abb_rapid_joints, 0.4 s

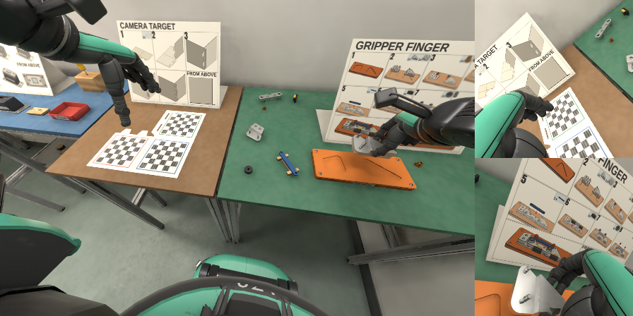R joints 72 80 -64 134 -134 82 -100, 467 -292 106, 9 1 -100, 90 -43 8, 29, tips 15 25 124, 24 71 126, 6 66 124, -10 43 56, -22 42 51. L joints 42 61 2 138 68 -110 43, 396 270 232, 0 0 -100, -100 0 0, 96, tips 15 12 123, 21 -106 124, 4 -106 125, -13 -107 122, -28 -104 102. Torso joints 231. Base. Camera 139 14 423, 59 12 -80, 17 -99 -2
T_ROB_R: MoveAbsJ [71.9,80.1,-64.3,133.6,-133.5,82.0,-99.7], vmax, fine, tool0;
T_ROB_R: g_MoveTo 28.5;
T_ROB_R: Set_thumb [14.7,24.8,124.0];
T_ROB_R: Set_index [24.1,70.6,125.6];
T_ROB_R: Set_middle [6.1,66.1,124.2];
T_ROB_R: Set_ring [-10.0,42.5,55.8];
T_ROB_R: Set_little [-21.8,41.6,50.9];
T_ROB_L: MoveAbsJ [42.1,60.5,1.5,137.7,68.1,-110.1,42.7], vmax, fine, tool0;
T_ROB_L: g_MoveTo 96.0;
T_ROB_L: Set_thumb [15.0,12.0,123.1];
T_ROB_L: Set_index [21.1,-105.7,124.2];
T_ROB_L: Set_middle [4.0,-106.2,125.3];
T_ROB_L: Set_ring [-12.6,-106.9,121.5];
T_ROB_L: Set_little [-28.1,-104.4,102.2];
Set_torso [230.6];
Set_base [0.0,0.0,0.0];

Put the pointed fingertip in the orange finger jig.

T_ROB_R: MoveAbsJ [66.5,92.0,-66.7,129.5,-129.0,65.5,-110.4], vmax, fine, tool0;
T_ROB_R: g_MoveTo 13.6;
T_ROB_R: Set_thumb [17.7,47.8,117.0];
T_ROB_R: Set_index [21.6,55.7,121.6];
T_ROB_R: Set_middle [5.4,58.3,121.3];
T_ROB_R: Set_ring [-10.4,42.1,56.3];
T_ROB_R: Set_little [-21.3,41.2,51.3];
T_ROB_L: MoveAbsJ [42.0,60.6,1.6,137.7,68.0,-110.1,42.6], vmax, fine, tool0;
Set_base [-0.1,0.1,0.0];
